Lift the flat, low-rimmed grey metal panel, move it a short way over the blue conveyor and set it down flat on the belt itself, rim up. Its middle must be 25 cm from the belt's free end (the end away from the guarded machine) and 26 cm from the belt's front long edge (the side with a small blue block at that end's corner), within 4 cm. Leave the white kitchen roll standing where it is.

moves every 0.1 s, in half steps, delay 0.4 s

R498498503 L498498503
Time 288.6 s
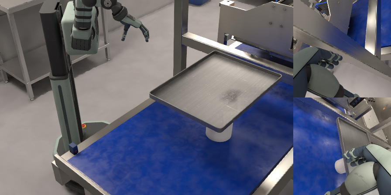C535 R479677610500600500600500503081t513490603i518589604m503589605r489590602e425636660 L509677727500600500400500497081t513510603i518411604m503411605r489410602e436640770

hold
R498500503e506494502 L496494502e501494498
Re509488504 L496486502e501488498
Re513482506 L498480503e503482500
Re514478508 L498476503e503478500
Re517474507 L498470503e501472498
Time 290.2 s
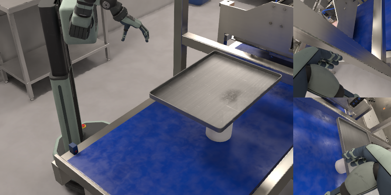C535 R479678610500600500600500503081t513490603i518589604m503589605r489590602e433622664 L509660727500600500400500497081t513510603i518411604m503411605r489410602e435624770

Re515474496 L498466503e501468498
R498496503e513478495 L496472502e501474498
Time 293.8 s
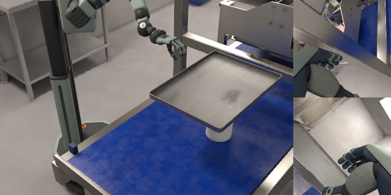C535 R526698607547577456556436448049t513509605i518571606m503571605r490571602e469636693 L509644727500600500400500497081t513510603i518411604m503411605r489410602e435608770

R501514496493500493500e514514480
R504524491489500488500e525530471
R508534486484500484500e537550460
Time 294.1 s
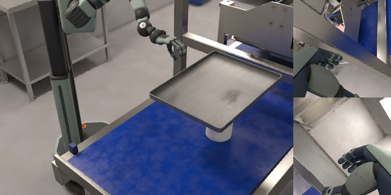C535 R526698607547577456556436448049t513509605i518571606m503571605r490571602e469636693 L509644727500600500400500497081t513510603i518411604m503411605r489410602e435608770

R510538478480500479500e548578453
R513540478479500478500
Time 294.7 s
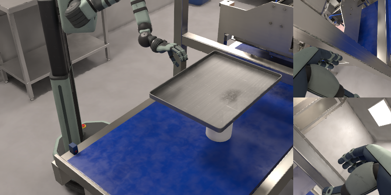C535 R528703604554567449549426454049t513508605i518571606m503571605r490571602e477647685 L509644727500600500400500497081t513510603i518411604m503411605r489410602e435608770

R517510483475500473500e498618482
R518506481477500477500e490602479
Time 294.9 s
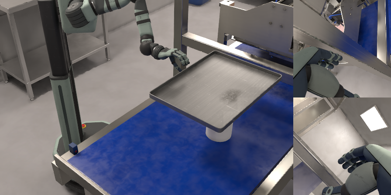C535 R531709601560556443541417462049t513508605i518571606m503571605r490571602e481658681 L509644727500600500400500497081t513510603i518411604m503411605r489410602e435608770

R519504479478500480500e485590472
R518502481483500483500e483574471
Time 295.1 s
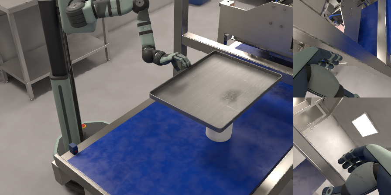C535 R533710599564548440535412467049t513508605i518571606m503571605r490571602e484670678 L509644727500600500400500497081t513510603i518411604m503411605r489410602e435608770

R516502484489500488500e484554477
R514498488493500493500e487536484
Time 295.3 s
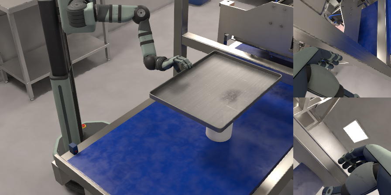C535 R536712596569533435524406477049t513508605i518571606m503571605r490571602e484682677 L509644727500600500400500497081t513510603i518411604m503411605r489410602e435608770

R510500492e491526489
R507500493498498499500
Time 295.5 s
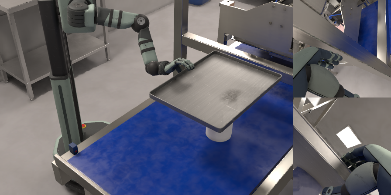C535 R538712594571523433517403485049t513508605i518571606m503571605r490571602e482692674 L509644727500600500400500497081t513510603i518411604m503411605r489410602e435608770

R506498495
R503498495498500499500
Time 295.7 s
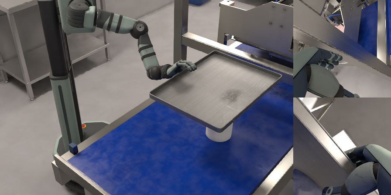C535 R540713592572516432512401489049t513508605i518571606m503571605r490571602e481698671 L509644727500600500400500497081t513510603i518411604m503411605r489410602e435608770

hold
hold
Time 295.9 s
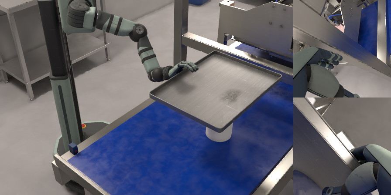C535 R541713591572515432511401490049t513508605i518571606m503571605r490571602e480701670 L509644727500600500400500497081t513510603i518411604m503411605r489410602e435608770

R498496503
hold
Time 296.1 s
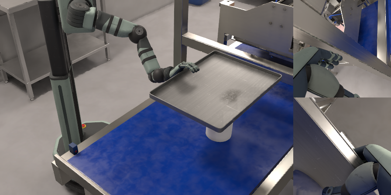C535 R543713590573514433510401490049t513508605i518571606m503571605r490571602e479701669 L509644727500600500400500497081t513510603i518411604m503411605r489410602e435608770

Rt500499500i500501500
Rt500495500i501506500m500503500r500495499
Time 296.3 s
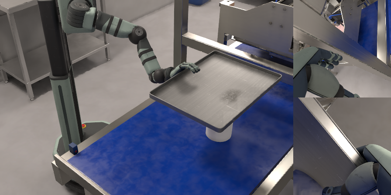C535 R543713589573514433510401491049t513508605i518571606m503571605r490571602e479702668 L509644727500600500400500497081t513510603i518411604m503411605r489410602e435608770

Rt500489500i501511500m501509500r500477490
Rt500484499i502515499m501515500r502464471
Rt500486498i501510499m502515500r502471459
Ri501507499m501510500
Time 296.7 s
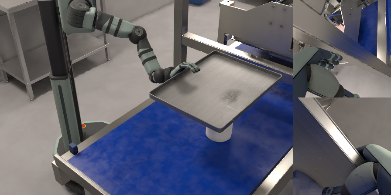C535 R543713589573513433510401491050t513508605i518571606m503571605r490571602e479702668 L509644727500600500400500497081t513510603i518411604m503411605r489410602e435608770

Rr501497482
Rr500500493
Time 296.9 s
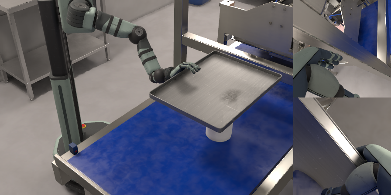C535 R543713589573513433510401491055t512506605i518574606m503572605r490567601e479702668 L509644727500600500400500497081t513510603i518411604m503411605r489410602e435608770

Rr500500495
Rr500501495
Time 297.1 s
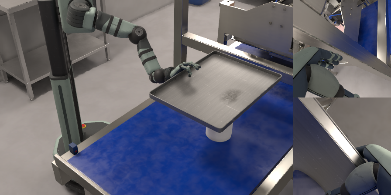C535 R543713589573513432510401491080t512493604i519586605m505585606r491536575e479702668 L509644727500600500400500497081t513510603i518411604m503411605r489410602e435608770

Rr500500495
Rr500500498
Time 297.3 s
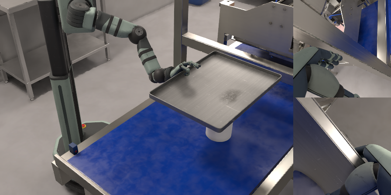C535 R543713589573513433510401491081t512490603i520589604m505589606r491534559e479702668 L509644727500600500400500497081t513510603i518411604m503411605r489410602e435608770

hold
Rr500499502
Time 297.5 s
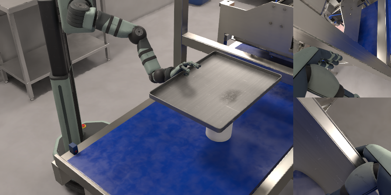C535 R543713589573514433510401491081t512490603i520589604m505589606r491534556e479702668 L509644727500600500400500497081t513510603i518411604m503411605r489410602e435608770

Rr500500501
Rr500500502
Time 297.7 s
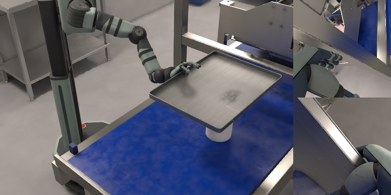C535 R543713589573514433510401491081t512490603i520589604m505589606r491535553e479702668 L509644727500600500400500497081t513510603i518411604m503411605r489410602e435608770

Rr500500502
Rr500499502
Rr500499502
hold
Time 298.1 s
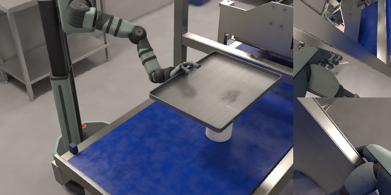C535 R543713589573513432510401491081t512490603i520589604m505589606r491534553e479702668 L509644727500600500400500497081t513510603i518411604m503411605r489410602e435608770

hold
Rt500508502i500495501m500498500
Rt500510502i500493501m500496500r500500499
Rt500509501i500493501
Rt500505500i500495500m500496500
Rt500503500i500496500m500496500
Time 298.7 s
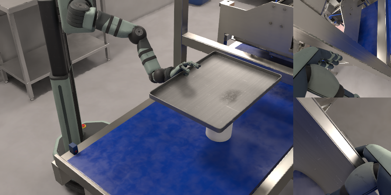C535 R543713589573514432510401491081t512490603i520589604m505589606r491534556e479702668 L509644727500600500400500497081t513510603i518411604m503411605r489410602e435608770

Rt500504500i500496500m500496500
Rt500505500i500496500m500496500
